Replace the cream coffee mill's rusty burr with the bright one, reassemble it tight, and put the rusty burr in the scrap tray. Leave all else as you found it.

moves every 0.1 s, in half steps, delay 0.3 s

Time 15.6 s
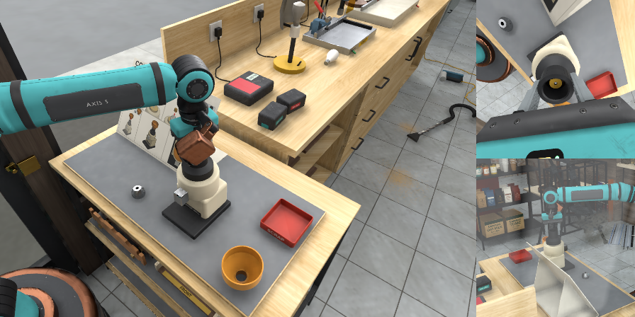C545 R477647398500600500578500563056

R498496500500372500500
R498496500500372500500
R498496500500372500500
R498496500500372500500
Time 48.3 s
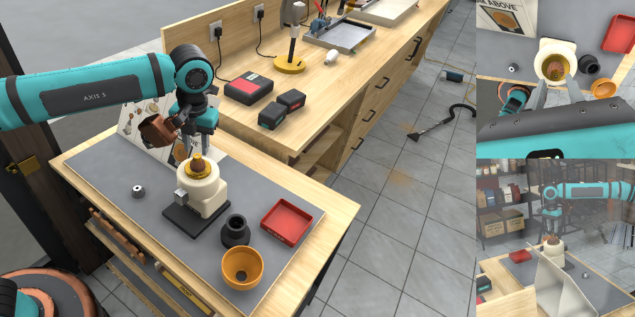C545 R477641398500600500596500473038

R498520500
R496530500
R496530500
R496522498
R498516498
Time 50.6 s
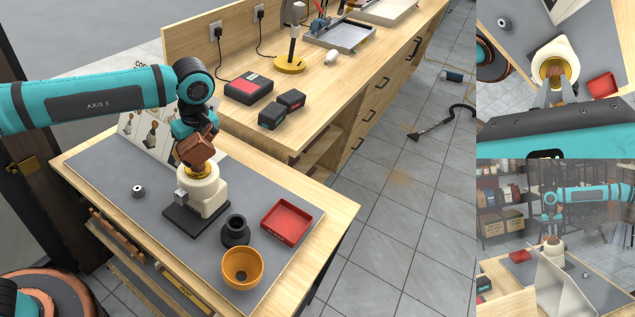C545 R477649398500600500578500563020

R496496500500364500500
R496496500500364500500
R496496500500364500500
R496496500500364500500
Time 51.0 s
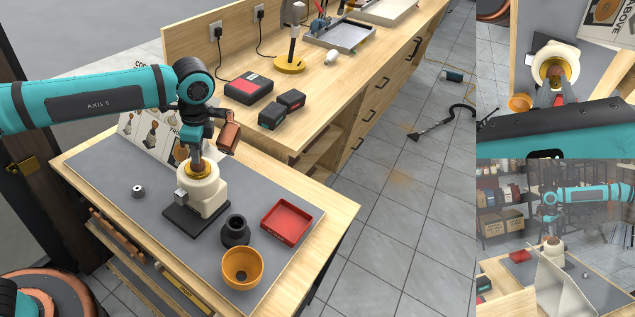C545 R477648398500600500506500600020

R496496500500364500500
R496496500500364500500
R496496500500364500500
R496496500500364500500
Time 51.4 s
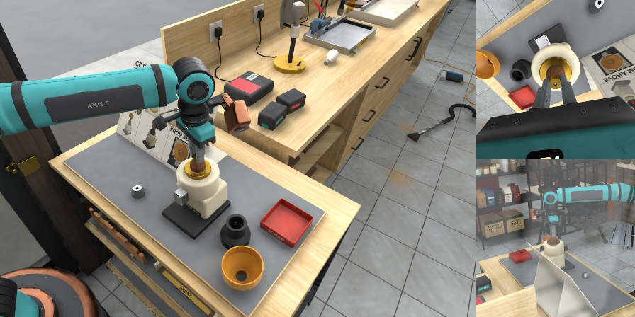C545 R477648398500600500430500571020

R496496500500366500500
R496496500500366500500
R496496500500366500500
R496496500500364500500
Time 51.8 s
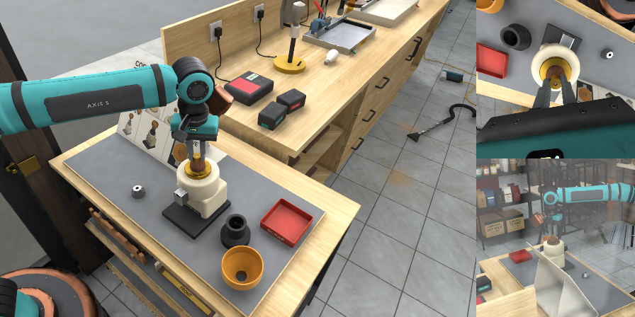C545 R477648398500600500400500495020

R496496498500364500500
R496496498500366500500
R496496498500374500500
R496496500500412500500
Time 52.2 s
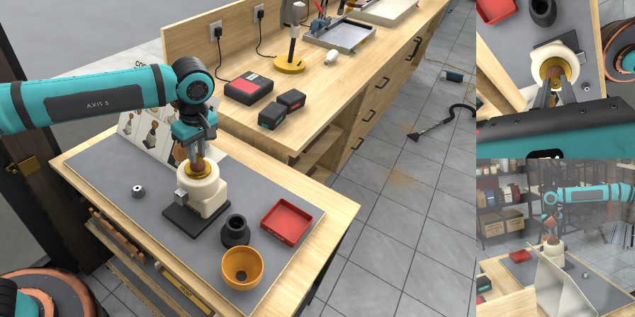C545 R477648398500600500436500423020

R496498500500454500500
hold
hold
hold
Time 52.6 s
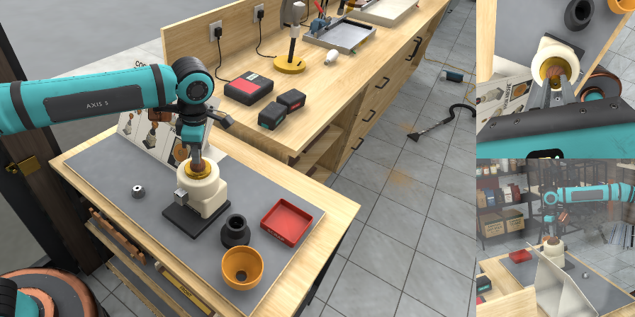C545 R477648398500600500499500400020

R498498500500510500515
R498498500500524500510
R498498500500562500500
R498496498500598500500
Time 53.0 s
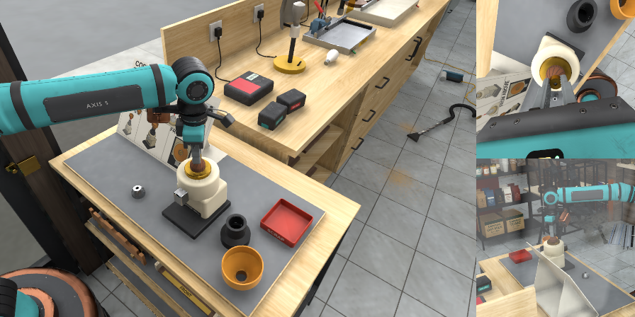C545 R477648398500600500502500400020

R496496498500624500500
R496496498500634500500
R496498500500636500500
R498498500500636500500
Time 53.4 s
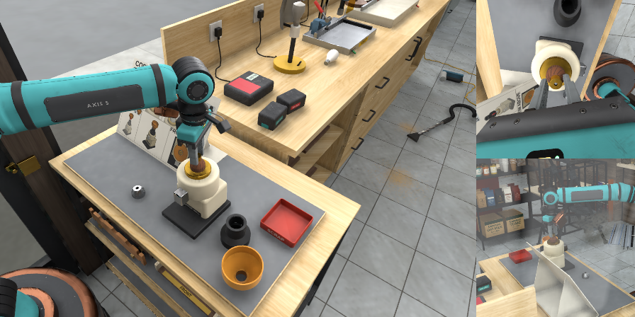C545 R477648398500600500462500408030

R498498500500634498500
R498496498500634498500
R496496498500634498500
R496496500500636498500
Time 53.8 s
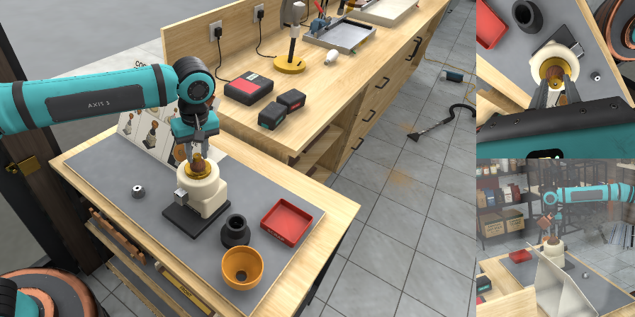C545 R477648398499600500406499467030

R496498500500636498500
R498498500500636498500
R498496500500634500500
R498496500500634500500
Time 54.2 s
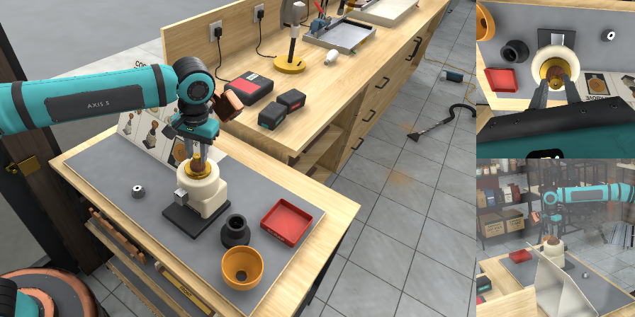C545 R477648398500600500412500547030

R496496500500634500500
R496498498500636500500
R496498498500636500500
R498498500498634500500
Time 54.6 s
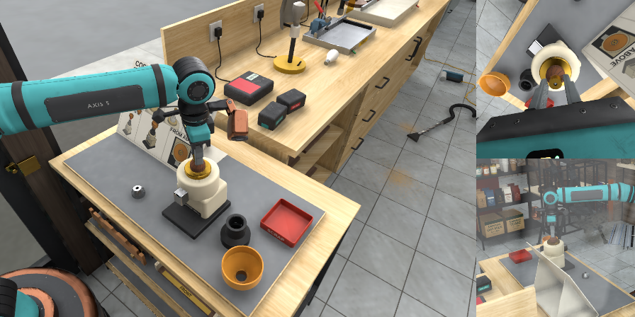C545 R477648398500600501476499597030

R498496500498634500500
R498496500498634500500
R498496500500636500500
R498498500500636500500
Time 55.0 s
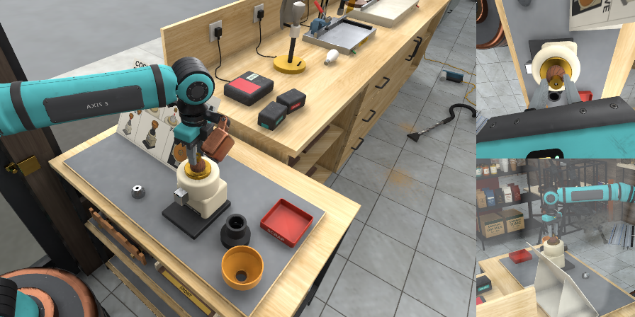C545 R477648398500600501556500583030

R498498500500636500500
R496498498500634500500
R496496498500634500500
R496496500502626500500
